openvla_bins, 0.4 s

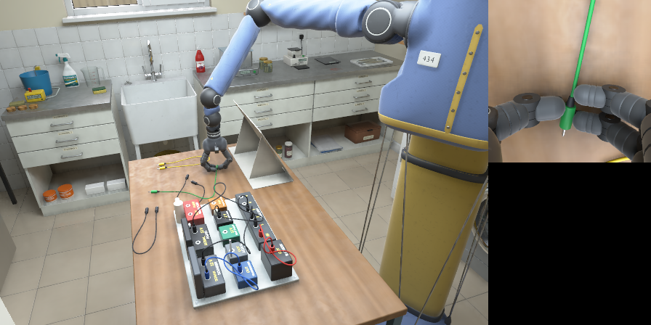R -130 33 1703, 4 87 50, -99 10 -9, 7, tips 0 -16 158, 15 13 159, -15 14 160. Base. Camera 871, -3 -87 -50

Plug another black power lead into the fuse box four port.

128 128 128 128 128 128 45 128 124 128 128 132 129 128 132 129 128 128 128
